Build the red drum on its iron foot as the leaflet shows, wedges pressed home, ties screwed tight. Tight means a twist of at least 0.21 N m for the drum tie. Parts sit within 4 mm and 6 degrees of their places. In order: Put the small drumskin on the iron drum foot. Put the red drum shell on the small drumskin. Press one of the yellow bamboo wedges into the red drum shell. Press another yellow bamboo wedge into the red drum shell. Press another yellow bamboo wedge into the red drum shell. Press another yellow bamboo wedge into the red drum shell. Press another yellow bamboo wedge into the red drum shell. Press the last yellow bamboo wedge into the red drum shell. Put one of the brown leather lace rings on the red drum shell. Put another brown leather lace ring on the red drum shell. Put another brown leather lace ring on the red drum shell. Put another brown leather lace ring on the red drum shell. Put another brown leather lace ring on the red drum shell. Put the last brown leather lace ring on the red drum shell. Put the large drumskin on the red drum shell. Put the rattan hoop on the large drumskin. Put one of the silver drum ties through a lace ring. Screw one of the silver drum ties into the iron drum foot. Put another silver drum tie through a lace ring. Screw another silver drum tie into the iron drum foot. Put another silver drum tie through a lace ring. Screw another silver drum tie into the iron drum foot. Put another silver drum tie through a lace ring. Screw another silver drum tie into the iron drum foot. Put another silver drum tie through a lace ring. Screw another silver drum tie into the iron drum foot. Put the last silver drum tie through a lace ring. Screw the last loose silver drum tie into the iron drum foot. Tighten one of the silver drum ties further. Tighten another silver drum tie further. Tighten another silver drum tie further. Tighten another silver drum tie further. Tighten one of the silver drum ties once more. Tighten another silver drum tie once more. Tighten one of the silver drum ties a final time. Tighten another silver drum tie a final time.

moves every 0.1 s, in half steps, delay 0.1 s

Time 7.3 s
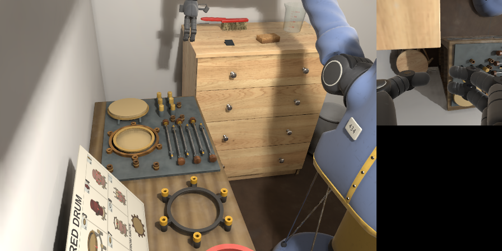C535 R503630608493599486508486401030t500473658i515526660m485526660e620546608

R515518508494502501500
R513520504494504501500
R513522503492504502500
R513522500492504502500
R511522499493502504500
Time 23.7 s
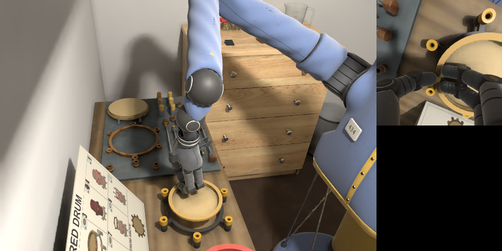C535 R500677421496600507551508415005t500484660i515512661m485511661e514550515

R505520497
R503516496499500503500
R503516496
R504516498
R502514499
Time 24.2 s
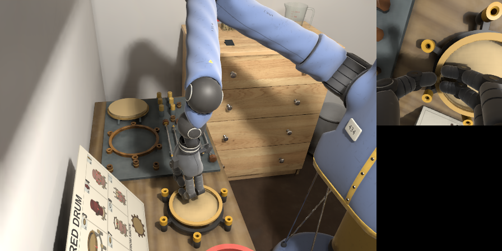C535 R500683421495600507551509415005t500484660i515512661m485511661e513554514

R502512499e496508497
R502506499
hold
hold
Rt500511494i500489493m500489493
R502498499t500504498i500496498m500496498
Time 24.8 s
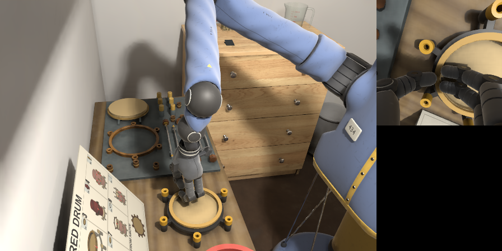C535 R500685421495600507551509415005t500484660i515512661m485511661e512554513

Rt500499500i500501500m500501500
Rt500498500i500502500m500502500
Rt500496500i500504500m500504500
Rt500493500i500508500m500509500
Rt500489500i500513499m500513499
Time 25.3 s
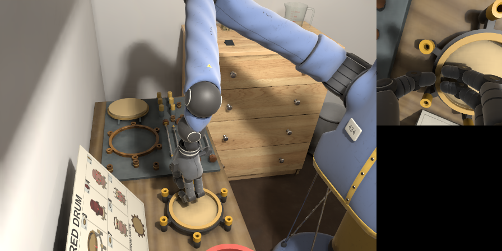C535 R500685421495600507551509415011t500481660i515514661m485514661e512554513

Rt500492499i500510499
Rt500496499
hold
hold
hold
hold
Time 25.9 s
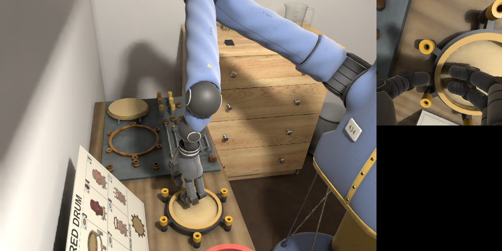C535 R500685421495600507551509415031t500472659i515526660m485526660e512554513

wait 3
R504494498
R504482498
R502466499
R502456499
R502452499
R502458499
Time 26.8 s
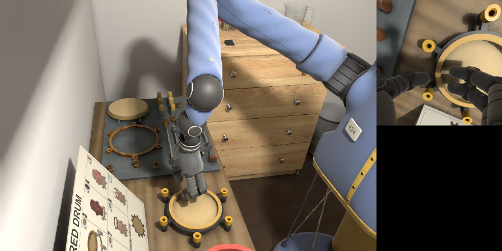C535 R500678421495600507551509415031t500472659i515526660m485526660e515550515

R502466499e510482502
R502482499
hold
hold
hold
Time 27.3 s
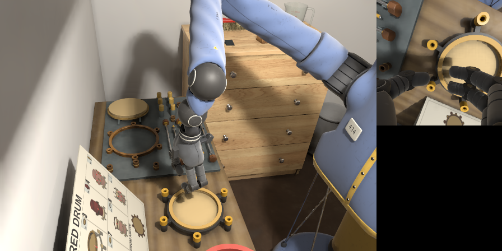C535 R500672421495600507551509415031t500472659i515526660m485526660e516547516

hold
Rt500493507i500508507m500507507
Rt500476517i500527517m500527517
Rt500451519i500550519m500550519
Rt500447510i500554509m500555509
Rt500462501i500537501m500537501
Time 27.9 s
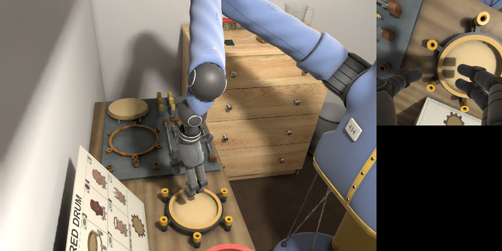C535 R500672421495600507551509415104t500437679i515563680m485563680e516547516

Rt500481497i500518497m500518497
hold
hold
R502492499497510499500t500504500i500496500m500496500
R502488499494524496500t500505500i500495500m500495500
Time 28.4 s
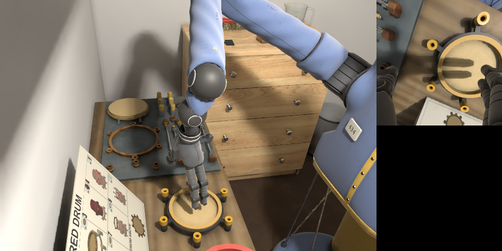C535 R500672421495600507551508414152t500408677i515590678m485590678e516547516

R502484499491534496500i500495500m500495500
R502484499490538494500t500504500i500496500m500496500
R502484499491532496500i500496500m500496500
R502488499492522497500t500503500i500496500m500496500e505510527
R502494499496512497500t500503500i500496500m500496500
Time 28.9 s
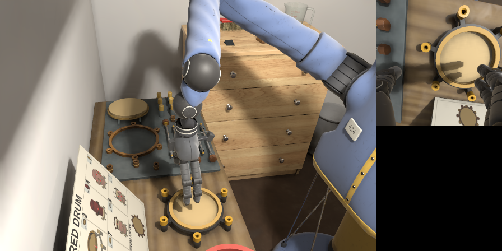C535 R500669421500600500524500403143t500416677i515581678m485582678e517550524

Ri500496500m500496500
R502498499500500500500t500503500i500496500m500496500
Rt500503499i500496499m500496499
Rt500503499i500496499m500496499
Rt500503500i500496500m500496500
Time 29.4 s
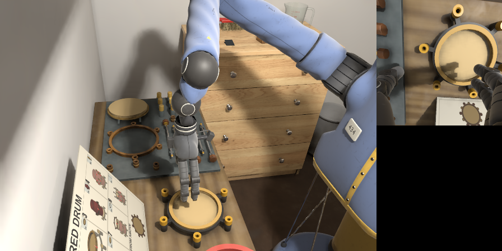C535 R500669421501600498521498402131t500421677i515575678m485575678e517551525

Rt500504500i500495500m500495500
Rt500504500i500494500m500494500
Rt500504500i500495500m500495500
R504492498t500504500i500495500m500495500
R504484498t500504500i500494500m500494500e498490501
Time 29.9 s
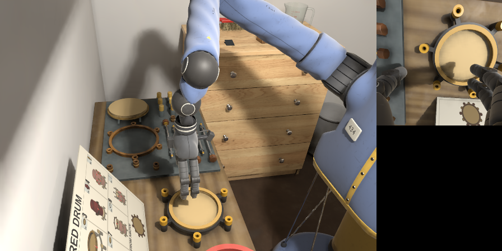C535 R500668421501600498521498402119t500427677i515567678m485568678e517550525

R501474497t500504500e498478501
R501466497t500504500i500495500m500494500e496470502
R502458499t500504500i500494500m500494500e497466504
R502450499t500504500i500494500m500494500e500460504
R504444498t500505500i500494500m500494500e502458504
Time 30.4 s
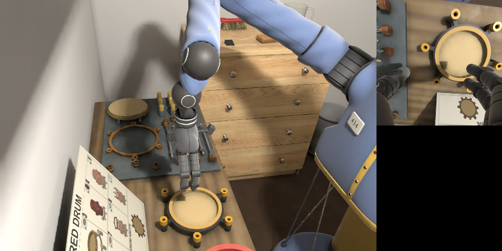C535 R500660421501600498521498402104t500433677i515559678m485559678e517541525

R504448498t500505500i500494500m500494500e501460502
R502454499t500505500i500495500m500495500e499462503
R502458499t500505500i500495500m500495500e498464501
R502456499t500505500i500495500m500495500e499464503
R502458499t500505500i500495500m500495500e498464501
